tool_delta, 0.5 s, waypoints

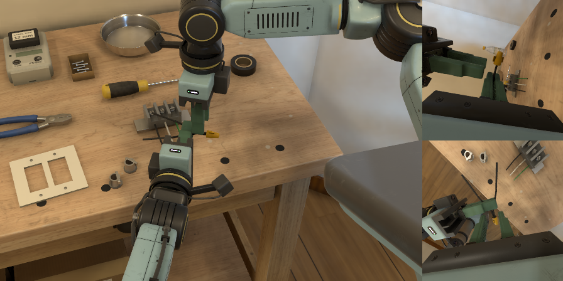R -5 652 703, 0 100 -2, 22 2 98, 26. L -28 683 710, 16 0 99, -1 100 0, 3. Camera 813, 1 71 71, 100 -2 0

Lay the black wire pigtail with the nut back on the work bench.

R501500508497500493500 L501500500500500500497
